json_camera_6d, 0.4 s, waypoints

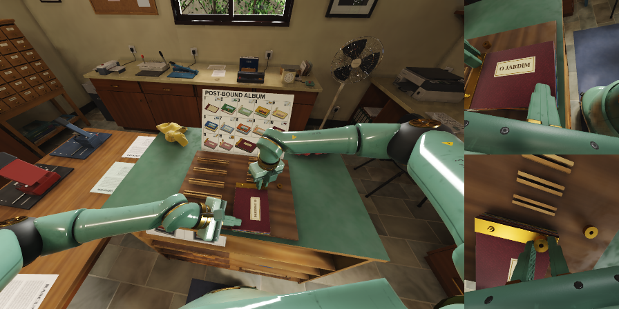R 116 116 598, -1 71 70, 93 -26 27, 20. L 15 220 505, 76 36 55, -22 93 -30, 0. Base. Head -7 46. Camera 571, 0 -70 -72
{"right": {"position": [0.116, 0.116, 0.598], "rotation": [-0.377, -0.654, 0.656, 0.926, -0.262, 0.272], "gripper": 0.020}, "left": {"position": [0.015, 0.220, 0.505], "rotation": [0.614, -0.104, -0.782, -0.222, 0.929, -0.298], "gripper": 0.000}, "base": [0.000, 0.000, 0.000], "head": [-0.121, 0.798]}

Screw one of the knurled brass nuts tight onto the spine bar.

{"right": {"position": [0.116, 0.116, 0.602], "rotation": [0.454, -0.630, 0.630, 0.891, 0.328, -0.314], "gripper": 0.014}, "left": {"position": [0.014, 0.223, 0.508], "rotation": [0.617, -0.103, -0.781, -0.233, 0.923, -0.306], "gripper": 0.000}, "base": [0.000, 0.000, 0.000], "head": [-0.122, 0.799]}
